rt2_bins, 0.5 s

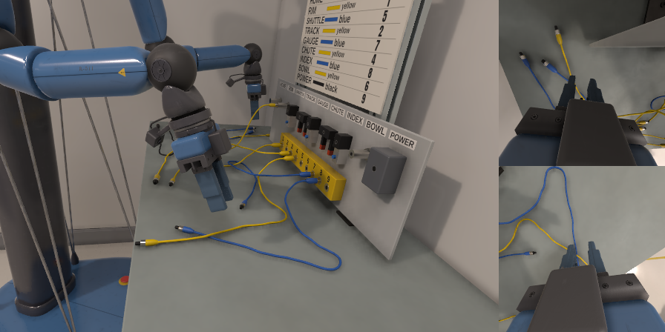R 526 -199 107, 43 0 -90, 0 -100 0, 26. L 434 499 100, 17 5 -98, 27 -96 0, 26. Base. Camera 652 -641 362, -17 91 -38, 97 23 12

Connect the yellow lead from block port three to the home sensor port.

0 128 128 128 128 128 128 185 138 152 124 128 128 138 185 128 128 128
